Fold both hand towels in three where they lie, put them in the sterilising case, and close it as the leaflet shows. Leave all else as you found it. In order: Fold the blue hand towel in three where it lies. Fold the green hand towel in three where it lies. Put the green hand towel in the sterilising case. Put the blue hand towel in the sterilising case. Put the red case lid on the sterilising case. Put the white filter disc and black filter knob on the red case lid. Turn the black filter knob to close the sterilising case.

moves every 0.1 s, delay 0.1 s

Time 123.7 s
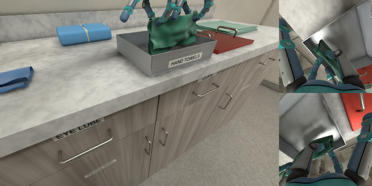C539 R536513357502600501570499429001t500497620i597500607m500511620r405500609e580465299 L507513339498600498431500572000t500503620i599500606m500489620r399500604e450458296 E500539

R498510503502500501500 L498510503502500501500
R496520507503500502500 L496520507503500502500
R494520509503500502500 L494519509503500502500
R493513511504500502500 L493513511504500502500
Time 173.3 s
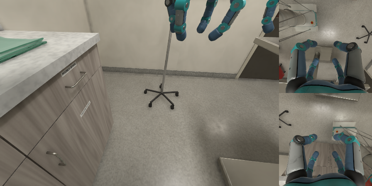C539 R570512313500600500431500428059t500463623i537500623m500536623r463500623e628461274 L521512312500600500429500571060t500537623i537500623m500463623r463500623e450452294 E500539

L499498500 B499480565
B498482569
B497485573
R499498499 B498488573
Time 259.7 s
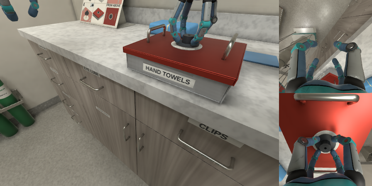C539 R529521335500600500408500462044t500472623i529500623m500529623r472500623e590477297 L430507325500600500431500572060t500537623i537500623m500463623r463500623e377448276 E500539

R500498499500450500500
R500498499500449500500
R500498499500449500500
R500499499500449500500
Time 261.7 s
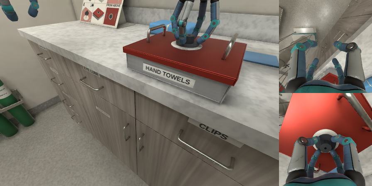C539 R529521334500600501553499585044t500472623i529500623m500529623r471500623e591471297 L430507325500600500431500572060t500537623i537500623m500463623r463500623e377448276 E500539

R500498499500449500500
R500499499500449500500
R501499499500449500500
R500498499500453500500
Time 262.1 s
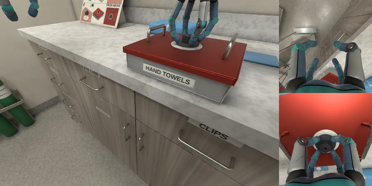C539 R529521334499600501470499595044t500472623i529500623m500529623r471500623e591470297 L430507325500600500431500572060t500537623i537500623m500463623r463500623e377448276 E500539

R500498499500470500500
hold
hold
hold
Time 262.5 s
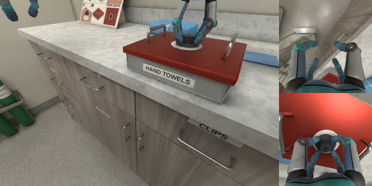C539 R529521334499600500454499589044t500472623i529500623m500529623r471500623e591470297 L430507325500600500431500572060t500537623i537500623m500463623r463500623e377448276 E500539

Rt500506500i495500500m500494500r505500500
hold
Rt500506500i495500500r505500500
Rt500506500i494500500m500494500r505500500
Rt500506500i494500500m500494500r505500500
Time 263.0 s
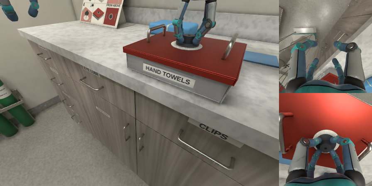C539 R529521334499600500454499589032t500478624i524500623m500524623r476500623e591470297 L430507325500600500431500572060t500537623i537500623m500463623r463500623e377448276 E500539

Rt500506500i494500500m500494500r505500500
Rt500501500i494500500r505500500
Rt500500499i499500500m500499499r506500500
Rt500508496i491500496m500489495r508500496
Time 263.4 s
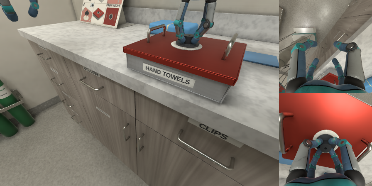C539 R529521334499600500454499589027t500480624i520500624m500521624r480500624e591470297 L430507325500600500431500572060t500537623i537500623m500463623r463500623e377448276 E500539

Rt500515493i483500490m500481490r516500491
Rt500519490i476500486m500475486r523500486
Rt500518491
Rr521500488
R500497500500510500500m500476487
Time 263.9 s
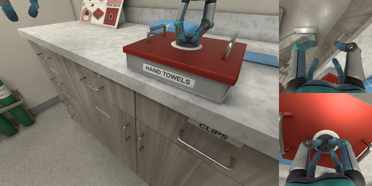C539 R529521334499600500456499590023t500482623i518500623m500519623r482500623e591470297 L430507325500600500431500572060t500537623i537500623m500463623r463500623e377448276 E500539

R500497499500530500500
R500497499500543500500
R500497499500547500500
R500498499501547500500
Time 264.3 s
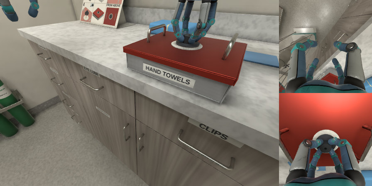C539 R529521334500600500517500599023t500482623i518500623m500519623r482500623e591470297 L430507325500600499431500572060t500537623i537500623m500463623r463500623e377448276 E500539

R500498499501547500500
R500497499500548500500e499505500
R500497499500548500500
R500498499500547500500
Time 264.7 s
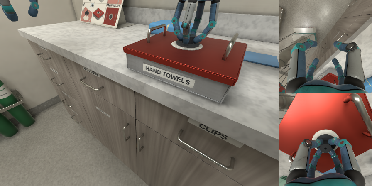C539 R529521334500600501572499570023t500482623i518500623m500519623r482500623e591472297 L430507325500600500431500572060t500537623i537500623m500463623r463500623e377448276 E500539

R499497499500547500500
R500497499501548500500
R500498499501548500500
R500498499500547500500
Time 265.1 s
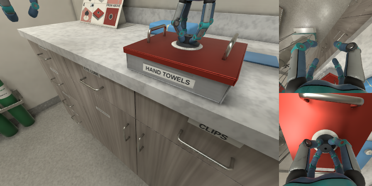C539 R529521334501600501600499496023t500483623i518500623m500519623r482500623e591473297 L430507325500600499431500572060t500537623i537500623m500463623r463500623e377448276 E500539

R500497499500547500500
R500497499500548500500
R500498498500548500500
R500498498501547500500
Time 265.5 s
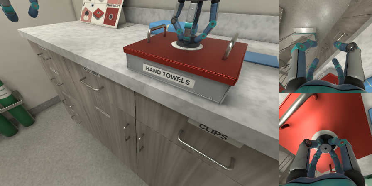C539 R529521334501600500579499438023t500482623i518500623m500519623r482500623e591473297 L430507325500600499431500572060t500537623i537500623m500463623r463500623e377448276 E500539

R499497499501547500500
R499497499500547500500
R499497499500547500500
R500498499500548500500
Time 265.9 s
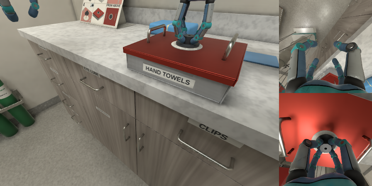C539 R529521335501600500519500402023t500482623i518500623m500519623r482500623e590474297 L430507325500600499431500572060t500537623i537500623m500463623r463500623e377448276 E500539

R500498499500548500500
R500497499500548500500
R500497498501547500500
R500498499501547500500
